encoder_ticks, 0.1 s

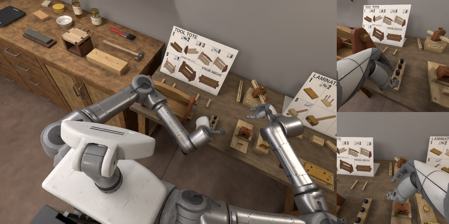R joints 46 88 -44 114 79 -41 67, 661 -372 1058, 11 55 -83, 98 -19 1, 19, tips 15 26 134, 17 75 135, 7 47 80, -11 43 71. L joints 85 6 -88 105 35 -102 165, 549 -229 947, 33 -44 -83, -80 -60 0, 18, tips 15 -27 134, 16 -75 135, 7 -47 81, -11 -43 71. Torso joints 690. Base. Camera -10 -150 1815, 52 16 -84, 43 -90 10
2574,3055,1552,3349,2952,1581,2809,19,15,26,134,17,75,135,7,47,80,-11,43,71,3016,2117,1048,3244,2452,891,3923,18,15,-27,134,16,-75,135,7,-47,81,-11,-43,71,690,0,0,2048

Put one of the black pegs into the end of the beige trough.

2574,3054,1553,3349,2952,1581,2809,19,14,26,133,16,75,136,7,46,80,-11,43,71,3014,2116,1045,3243,2449,892,3924,18,15,-27,134,16,-75,135,7,-47,81,-11,-43,71,690,0,0,2048
